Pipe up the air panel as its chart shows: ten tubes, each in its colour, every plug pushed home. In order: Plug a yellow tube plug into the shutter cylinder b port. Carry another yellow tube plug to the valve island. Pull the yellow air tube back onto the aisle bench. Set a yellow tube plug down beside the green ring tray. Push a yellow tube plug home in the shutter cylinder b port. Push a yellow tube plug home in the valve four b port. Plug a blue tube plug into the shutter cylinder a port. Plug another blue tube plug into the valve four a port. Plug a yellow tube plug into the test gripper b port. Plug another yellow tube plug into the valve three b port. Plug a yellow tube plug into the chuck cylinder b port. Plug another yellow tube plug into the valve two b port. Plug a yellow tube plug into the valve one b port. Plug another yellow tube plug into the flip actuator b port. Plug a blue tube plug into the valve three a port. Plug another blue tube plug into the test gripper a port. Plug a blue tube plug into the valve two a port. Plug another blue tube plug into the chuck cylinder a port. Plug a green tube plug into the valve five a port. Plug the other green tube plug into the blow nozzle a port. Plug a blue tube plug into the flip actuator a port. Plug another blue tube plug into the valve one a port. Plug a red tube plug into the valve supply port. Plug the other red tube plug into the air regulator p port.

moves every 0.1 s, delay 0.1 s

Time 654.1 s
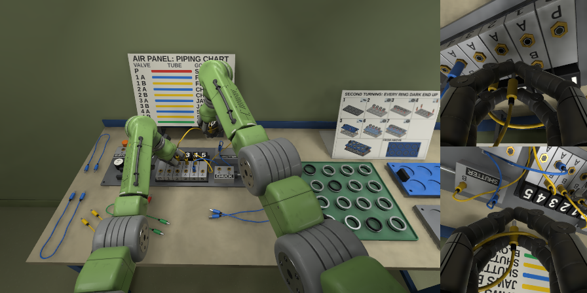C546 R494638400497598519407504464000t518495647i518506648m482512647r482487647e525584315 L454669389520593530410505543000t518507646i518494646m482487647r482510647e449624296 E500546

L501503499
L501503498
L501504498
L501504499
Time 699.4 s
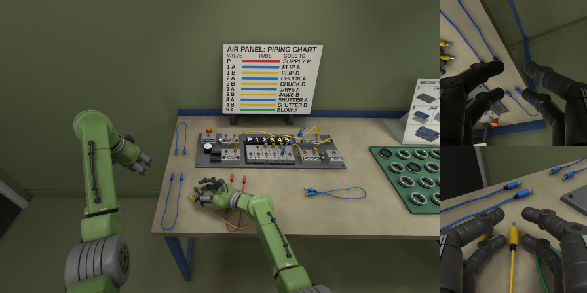C546 R482682367417530548550501586018t518483646i518517646m482516647r482483647e547637263 L429649367510596528409498541021t518519647i518482647m482481647r482518647e442622283 E500546

hold
hold
hold
R499500499
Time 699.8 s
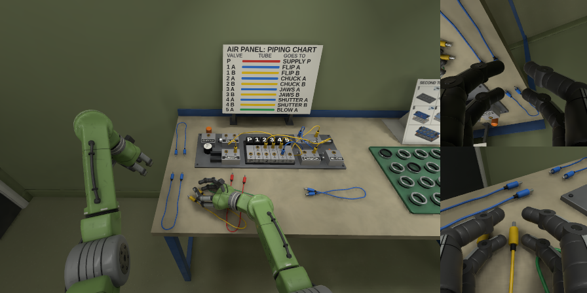C546 R482682367417530548550501586018t518483646i518517646m482516647r482483647e547637263 L429649367510596528409498541021t518519647i518482647m482481647r482518647e442622283 E500546

R499501499t500502500i500498500m500497500r500503500
R499501499t500504500i500495500m500495500r500505500
Rm500494500
Rt500504500i500495500m500494499r500505500
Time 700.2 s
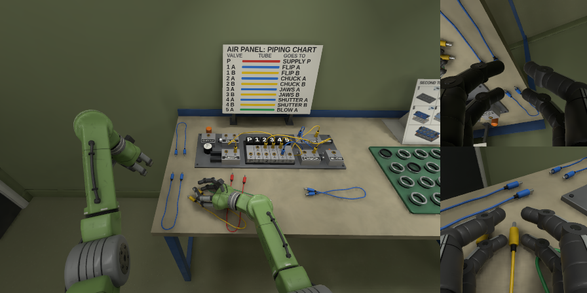C546 R481682367417530548550501586015t518485646i518516646m482515647r482485647e547637263 L429649367510596528409498541021t518519647i518482647m482481647r482518647e442622283 E500546

Rt500504500i500495500m500493499r500505500
Rt500504500i500495500m500498499r500500499
Rt500504500i500495500m500499499r500500499
Rt500504500i500495500
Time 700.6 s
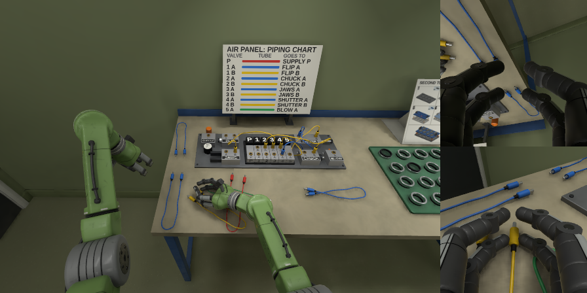C546 R481682367418530548550501586003t518490646i518509647m482513647r482487647e547637263 L429649367510596528409498541021t518519647i518482647m482481647r482518647e442622283 E500546

Rt500504500i500495500
Rt500504500i500495500
Rt500505500i500494500
Rt500506500i500494499
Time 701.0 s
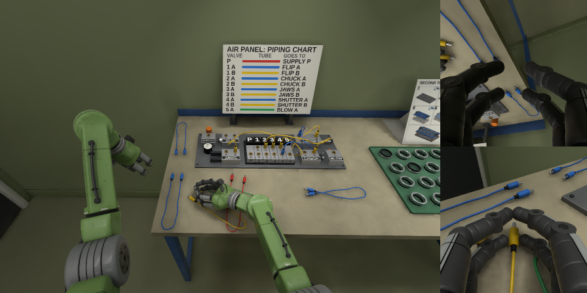C546 R481682367418530548550501586000t518493647i518506648m482513647r482486647e547637263 L429649367510596528409498541021t518519647i518482647m482481647r482518647e442622283 E500546

Rt500505499i500496498
Rt500506497i500489495m500492498r500507498
Rt500507496i500487494m500490497r500509497
hold
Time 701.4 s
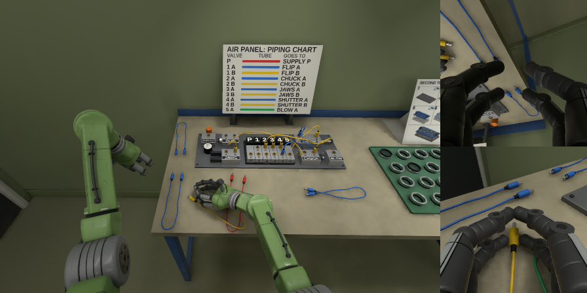C546 R481682367417530548550501586000t518495648i518507649m482513647r482487647e547637263 L429649367510596528409498541021t518519647i518482647m482481647r482518647e442622283 E500546

hold
hold
hold
hold
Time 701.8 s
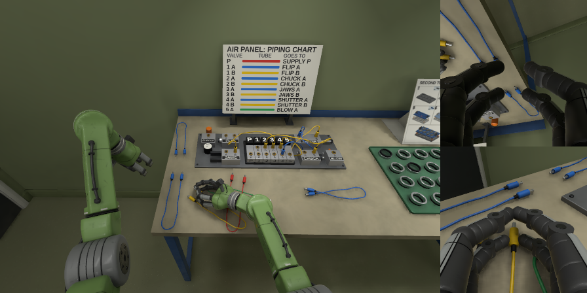C546 R481682367418530548550501586000t518494647i518506648m482512647r482488646e547637263 L429649367510596528409498541021t518519647i518482647m482481647r482518647e442622283 E500546

hold
hold
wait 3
R501499499
hold
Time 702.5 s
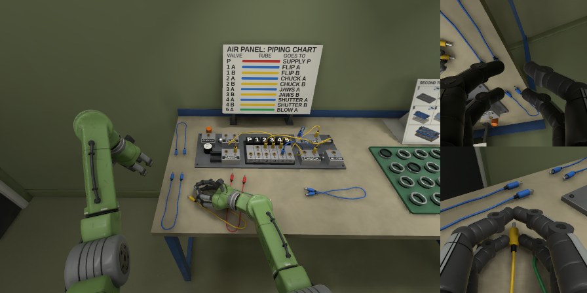C546 R481682367418530548550501586000t518494647i518506648m482512647r482488646e547637263 L429649367510596528409498541021t518519647i518482647m482481647r482518647e442622283 E500546

R500498499
R500496499500499501500
R500495499
R501495499501499501500
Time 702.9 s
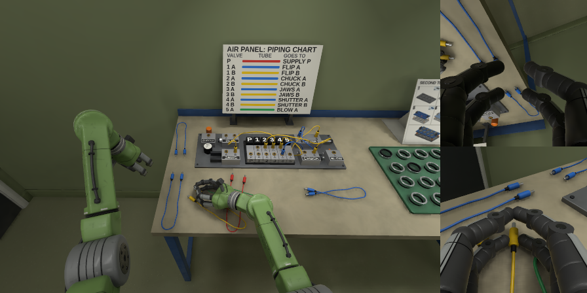C546 R481681367417530547550502587000t518494647i518506648m482512647r482488646e547637263 L429649367510596528409498541021t518519647i518482647m482481647r482518647e442622283 E500546

R501493499501499501500
R501490499501498502500
R501486499502498502500
R501484499502498503500
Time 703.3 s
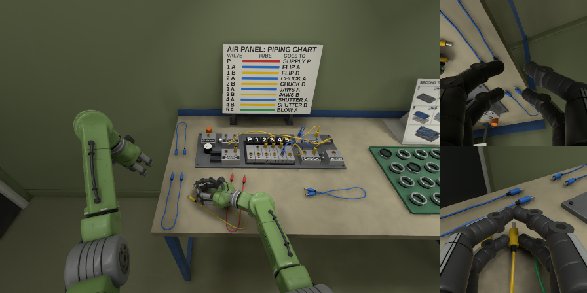C546 R481678367415528546548502588000t518494647i518506648m482512647r482488646e547637263 L429649367510596528409498541021t518519647i518482647m482481647r482518647e442622283 E500546

R501481498502497504500
R501479498503497506500
R502477498504497507500
R503476497504497508500
